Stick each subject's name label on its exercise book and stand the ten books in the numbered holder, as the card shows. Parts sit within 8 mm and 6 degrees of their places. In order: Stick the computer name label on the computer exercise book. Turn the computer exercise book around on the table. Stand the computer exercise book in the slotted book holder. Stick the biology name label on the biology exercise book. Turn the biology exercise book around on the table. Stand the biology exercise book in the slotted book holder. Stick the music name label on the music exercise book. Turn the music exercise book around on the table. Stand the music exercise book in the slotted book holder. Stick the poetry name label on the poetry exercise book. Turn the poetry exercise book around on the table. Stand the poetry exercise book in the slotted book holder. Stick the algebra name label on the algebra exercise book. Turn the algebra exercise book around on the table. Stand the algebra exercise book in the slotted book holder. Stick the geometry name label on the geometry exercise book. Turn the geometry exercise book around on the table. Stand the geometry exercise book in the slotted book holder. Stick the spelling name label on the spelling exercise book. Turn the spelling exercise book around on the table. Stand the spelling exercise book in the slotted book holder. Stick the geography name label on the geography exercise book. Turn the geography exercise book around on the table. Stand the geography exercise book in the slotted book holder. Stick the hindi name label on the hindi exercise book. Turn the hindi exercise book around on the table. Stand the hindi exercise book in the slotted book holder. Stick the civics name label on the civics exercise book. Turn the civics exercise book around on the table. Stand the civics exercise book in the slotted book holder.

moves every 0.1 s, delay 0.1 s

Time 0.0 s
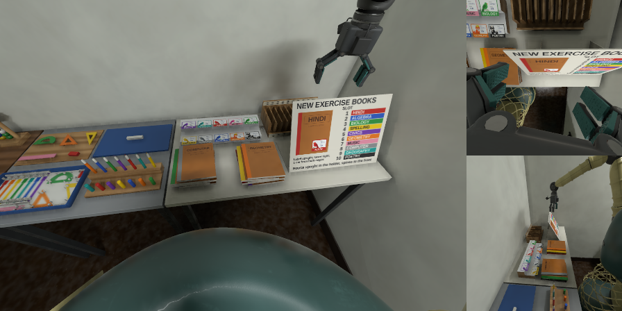C549 R584559383500600500598500482112e570449275 E510550

hold
B500500503
B500500511
B500500521
R498500501 B500500532
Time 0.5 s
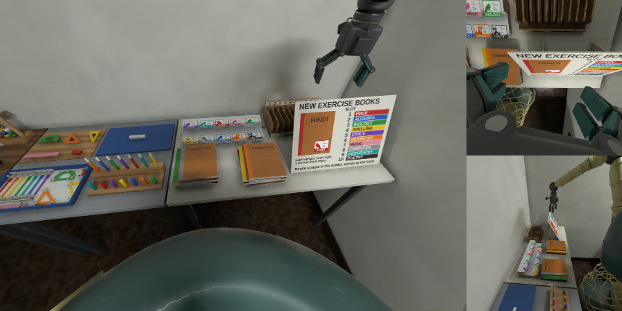C549 R584559383500600500598500482112e570449275 E510550

B500500542
R498500501 B500500551
B500500559
B500500565
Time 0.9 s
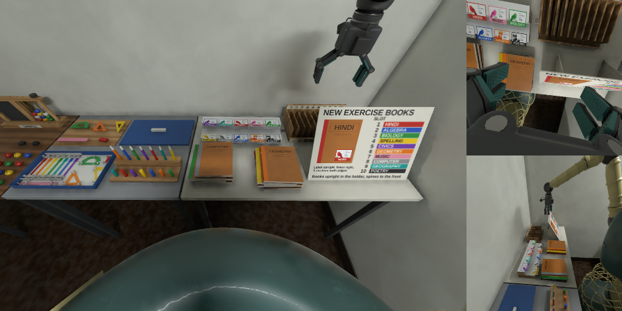C549 R584559383500600500598500482112e571449274 E510550

B500500571
R499499500 B500500576
B500500578
R498500500 B500500579
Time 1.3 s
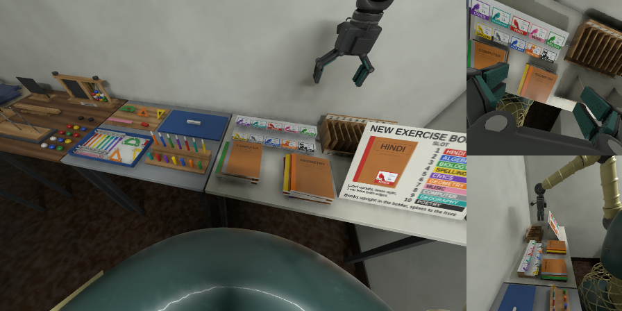C549 R583559383500600500598500482112e571449273 E510550

B500500579
B500500577
B500500573
B500500569
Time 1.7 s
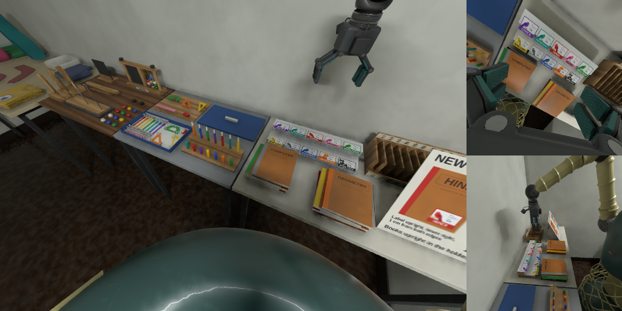C549 R583559383500600500598500482112e571449273 E510550

B500500563
R501499499 B500500555
B500500546
B500500537
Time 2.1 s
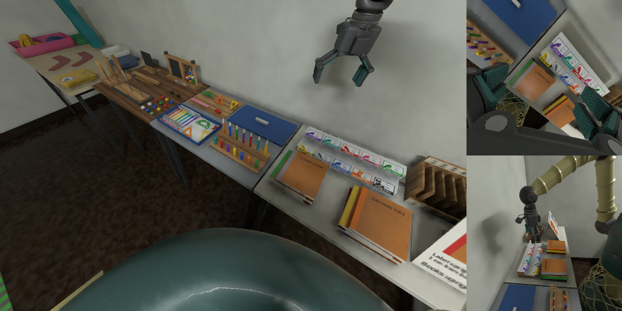C549 R584559383500600500598500482112e570449274 E510550

B500500528
R501500500 B500500517
R502500499 B499500506
B492500496
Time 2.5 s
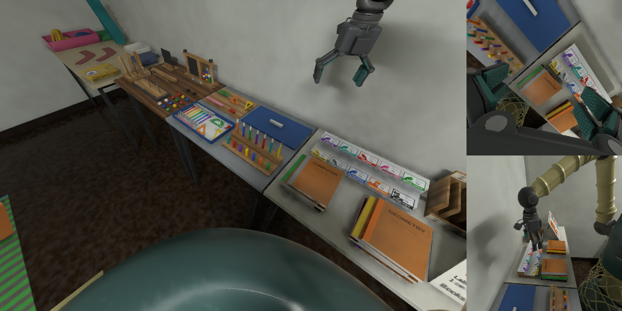C549 R584559383500600500598500482112e570449275 E510550

B481500488
B469501482
B457501475
R500498497 B448501472
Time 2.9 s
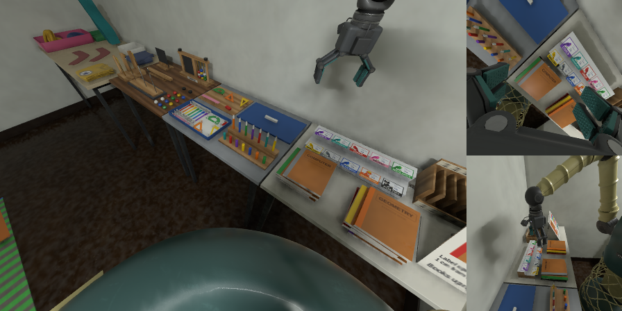C549 R584559383500600500598500482112e570449278 E510550

R500499498 B442502468
B438502465
B437502466
B439502467
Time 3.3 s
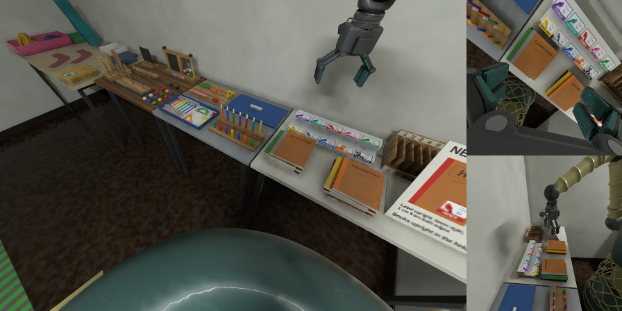C549 R584559383500600500598500482112e570449280 E510550

B445502470
B453501475
B463501481
B474501486
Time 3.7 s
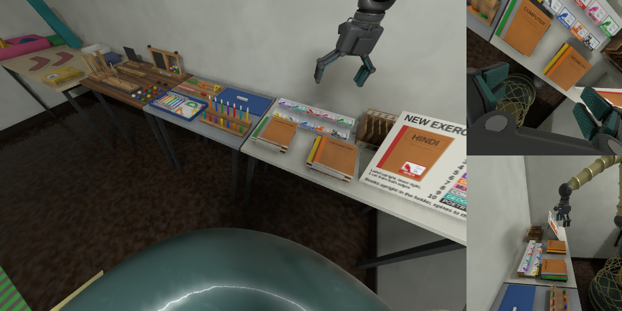C549 R584559383500600500598500482112e570449278 E510550

R499501502 B487500494
hold
hold
hold
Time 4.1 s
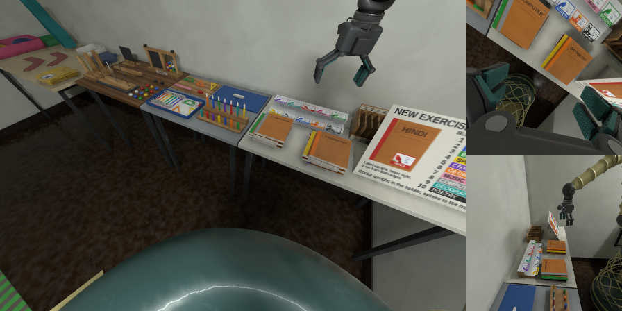C549 R584559383500600500598500482112e570449275 E510550

R500498498
hold
hold
hold
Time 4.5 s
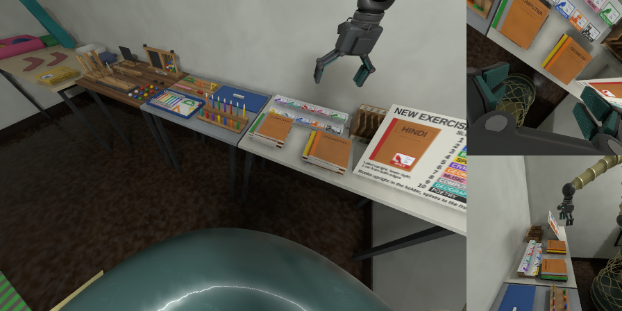C549 R584559383500600500598500482112e570449275 E510550

hold
hold
R500504500e500504500
R500512500e500512500
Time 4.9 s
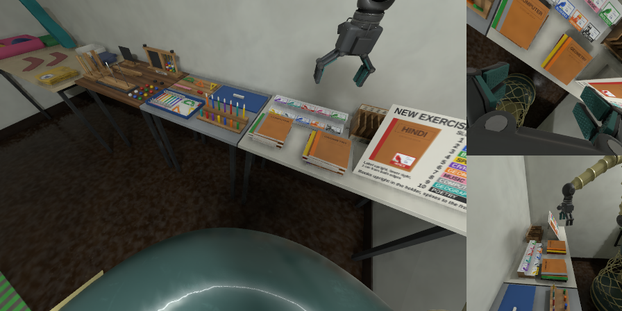C549 R584559383500600500598500482112e570449275 E510550

R500519500e500519500
R499521500e500521500
R499517500e500519499
R500510500e500512499
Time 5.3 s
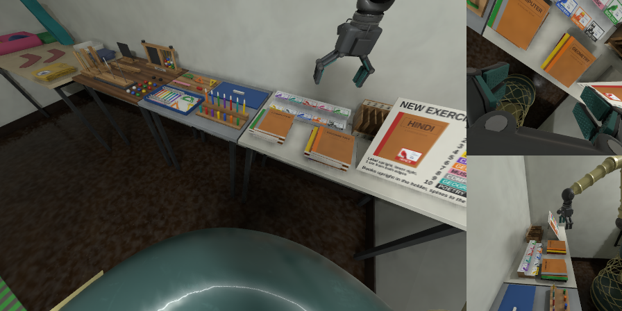C549 R584560383500600500598500482112e570448275 E510550

R500503500
hold
hold
hold
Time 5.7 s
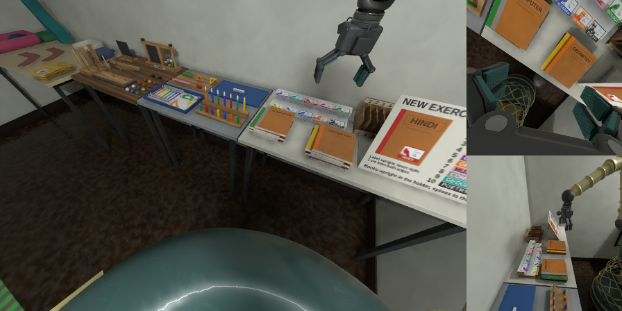C549 R584559383500600500598500482112e570449275 E510550

hold
E492495
E468482
E435463
E405446
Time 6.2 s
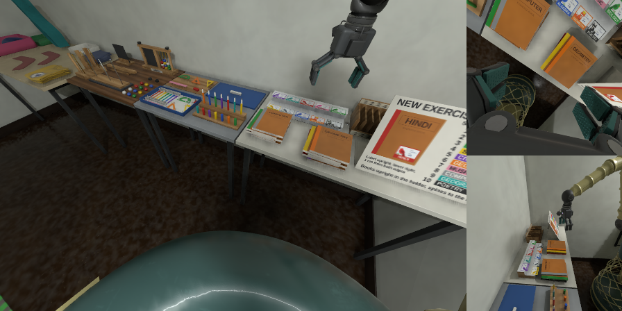C548 R578559386500600500599500486112e568450278 E507548

E388437
E389438
E409449
E443468
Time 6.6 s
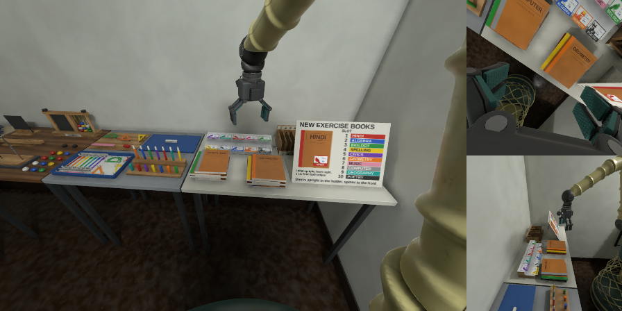C534 R506564401500600500596500529112e543454299 E482534

hold
hold
hold
hold
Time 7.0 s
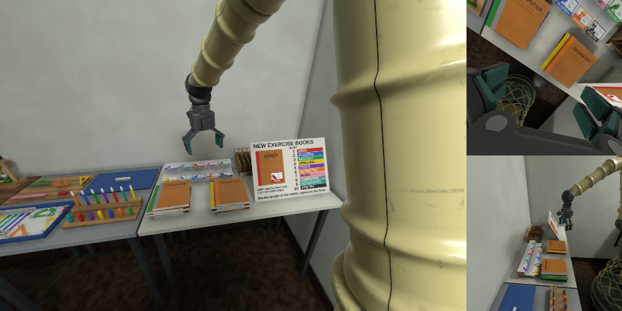C527 R473566398500600500588500547112e529457304 E471528

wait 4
R498500501500501500500
R497501502500503500500e499502504
R495502503500505499500e500502507
R493503504500506499500e500503508
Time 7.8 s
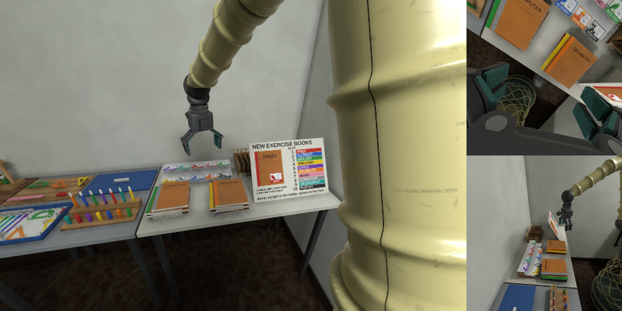C527 R472567398500600500589500546112e528457305 E471528

R492504505501508499500e499504509
R490504506501509499500e499505511
R489504508501510500500e498506513
R487505509501512500500e498507515
